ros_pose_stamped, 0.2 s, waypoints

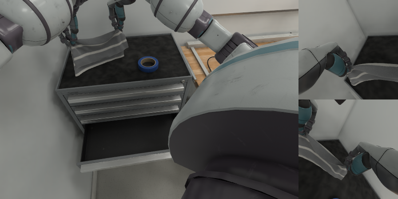R 681 -592 1155, 7 -2 -100, 98 -19 7, 0, tips 22 59 149, 34 70 155, 5 64 152. L 763 -373 1151, 2 8 -100, -99 -17 -3, 0, tips 22 -53 151, 31 -71 155, 6 -67 153. Camera 107 -62 1517, 38 -52 -77, -80 -60 0
right_pose: {position: {x: 0.6806, y: -0.5924, z: 1.1551}, orientation: {x: 0.770, y: 0.637, z: 0.022, w: 0.029}}
right_gripper: {position: 0.0000}
right_thumb: {thumb_x: 0.0215, thumb_y: 0.0592, thumb_z: 0.1492}
right_index: {index_x: 0.0337, index_y: 0.0702, index_z: 0.1547}
right_middle: {middle_x: 0.0053, middle_y: 0.0643, middle_z: 0.1521}
left_pose: {position: {x: 0.7627, y: -0.3734, z: 1.1507}, orientation: {x: -0.764, y: 0.644, z: 0.020, w: 0.037}}
left_gripper: {position: 0.0000}
left_thumb: {thumb_x: 0.0220, thumb_y: -0.0532, thumb_z: 0.1509}
left_index: {index_x: 0.0307, index_y: -0.0711, index_z: 0.1545}
left_middle: {middle_x: 0.0064, middle_y: -0.0670, middle_z: 0.1534}

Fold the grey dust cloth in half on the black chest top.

right_pose: {position: {x: 0.6334, y: -0.5675, z: 1.1548}, orientation: {x: 0.818, y: 0.574, z: 0.019, w: 0.033}}
right_thumb: {thumb_x: 0.0262, thumb_y: 0.0831, thumb_z: 0.1362}
right_index: {index_x: 0.0287, index_y: 0.0447, index_z: 0.1432}
right_middle: {middle_x: 0.0064, middle_y: 0.0581, middle_z: 0.1485}
left_pose: {position: {x: 0.7587, y: -0.3713, z: 1.1501}, orientation: {x: -0.756, y: 0.652, z: 0.031, w: 0.049}}
left_thumb: {thumb_x: 0.0234, thumb_y: -0.0637, thumb_z: 0.1467}
left_index: {index_x: 0.0297, index_y: -0.0598, index_z: 0.1504}
left_middle: {middle_x: 0.0066, middle_y: -0.0641, middle_z: 0.1521}
